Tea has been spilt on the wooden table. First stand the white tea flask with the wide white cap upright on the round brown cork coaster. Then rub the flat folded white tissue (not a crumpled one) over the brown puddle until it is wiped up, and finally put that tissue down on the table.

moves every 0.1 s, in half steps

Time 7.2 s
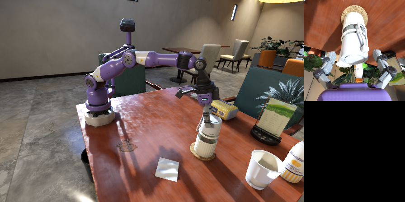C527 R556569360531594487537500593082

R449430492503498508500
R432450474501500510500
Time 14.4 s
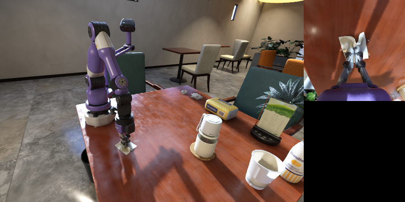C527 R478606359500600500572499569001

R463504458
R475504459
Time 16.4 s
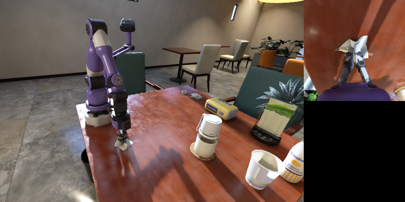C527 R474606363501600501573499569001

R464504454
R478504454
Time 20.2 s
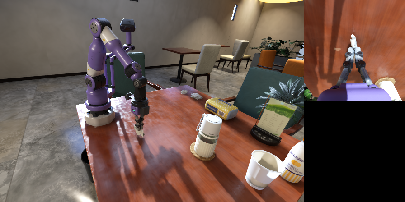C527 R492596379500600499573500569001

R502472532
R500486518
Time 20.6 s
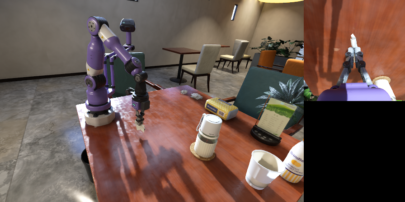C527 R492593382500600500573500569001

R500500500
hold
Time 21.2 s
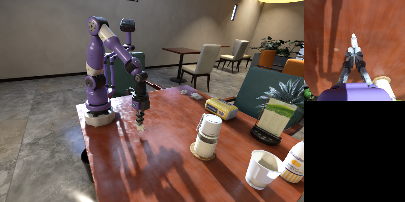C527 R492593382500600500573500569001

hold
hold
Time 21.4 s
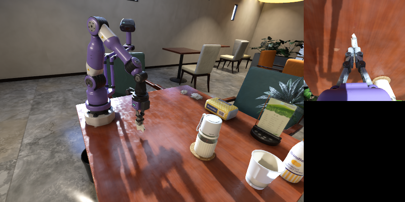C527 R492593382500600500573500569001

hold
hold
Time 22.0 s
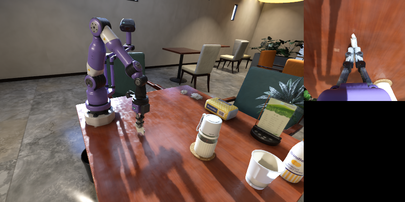C527 R492598382500600500573500569001

R500542500
R500534500
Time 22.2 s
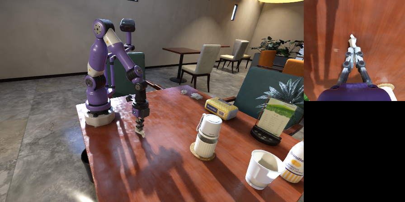C527 R492603382500600500573500569001

R500522500500500500540
R500510500500500500540
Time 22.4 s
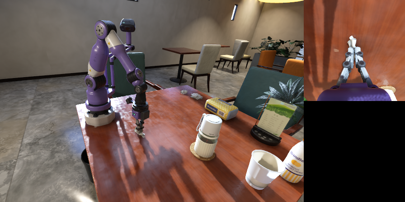C527 R492605382500600500573500569001

R500504500500500500540
R500500500500500500540
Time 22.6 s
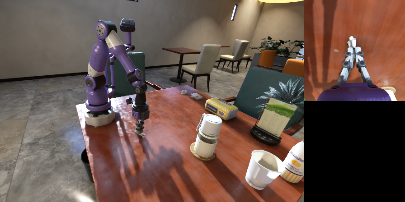C527 R492605382500600500573500569009

R500500500500500500540
R500500500500500500540
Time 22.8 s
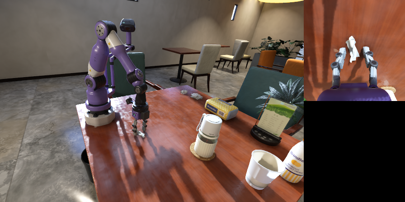C527 R492605382500600500572500569042

R500500500500500500519
hold
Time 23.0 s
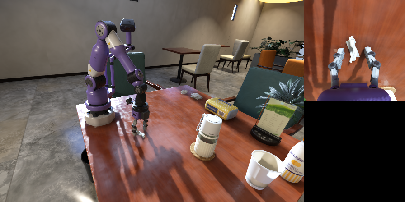C527 R492605382500600500572500569056

hold
hold
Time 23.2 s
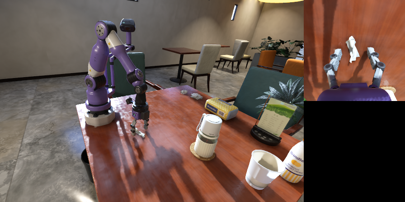C527 R492605382500600500572500569059

hold
hold
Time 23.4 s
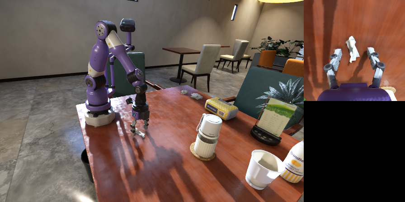C527 R492605382500600500572500569059

R500480500
R498456502500500500522
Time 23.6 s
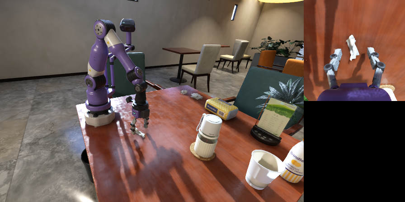C527 R492602382500600500573500569059

R493432505
R483414508
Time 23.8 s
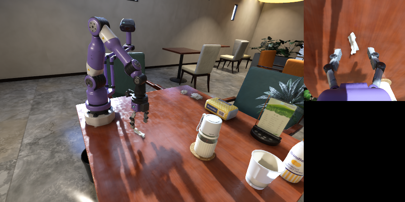C527 R491593383500600500572500569065

R471410514500500500500
R464418517
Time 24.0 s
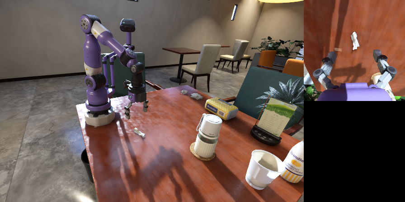C527 R487583384501600500572500569081

R468438516
R477458511
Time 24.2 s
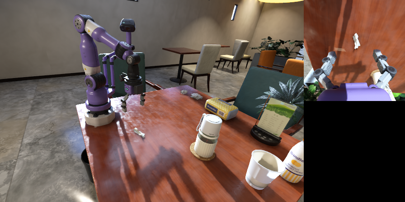C527 R484577386501600500572500569081

R489478505
hold
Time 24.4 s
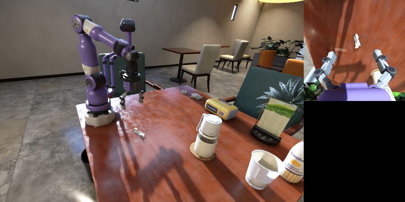C527 R483575386501600500572500569081

hold
hold
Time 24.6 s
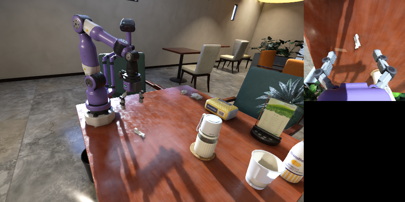C527 R483575386500600500572500569081

R498500500
hold
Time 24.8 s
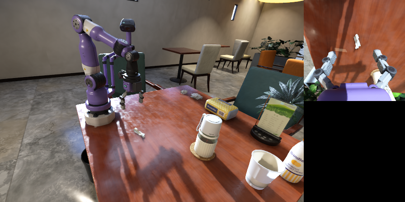C527 R483575386500600500572500569081

R500500500
hold
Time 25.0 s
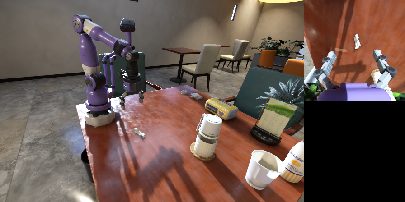C527 R483575386500600500572500569081

hold
hold
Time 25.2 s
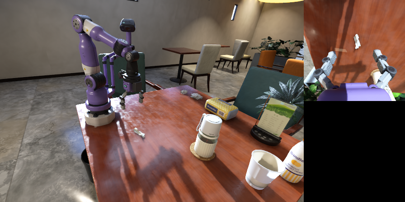C527 R483575386500600500572500569081

hold
hold
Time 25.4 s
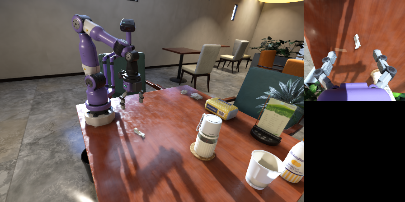C527 R483575386500600500572500569081

hold
hold
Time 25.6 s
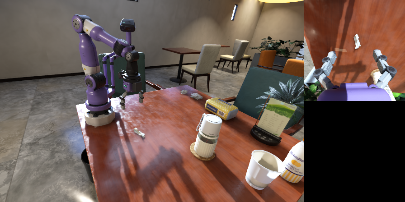C527 R483575386500600500572500569081

hold
hold
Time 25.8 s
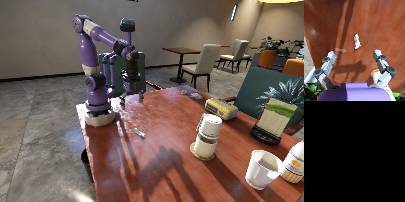C527 R483575386500600500572500569081

done
